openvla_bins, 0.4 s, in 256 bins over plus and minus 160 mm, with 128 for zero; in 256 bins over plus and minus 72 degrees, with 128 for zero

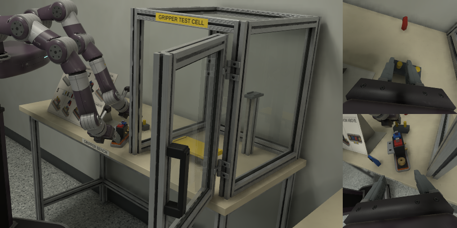R -265 103 1706, 16 35 92, 97 12 -22, 76. L -172 13 2007, 44 40 81, 81 22 -55, 32. Base. Camera 711, 4 -95 -32

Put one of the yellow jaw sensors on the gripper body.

128 128 128 128 128 128 206 129 132 131 128 128 128 86 128 128 128
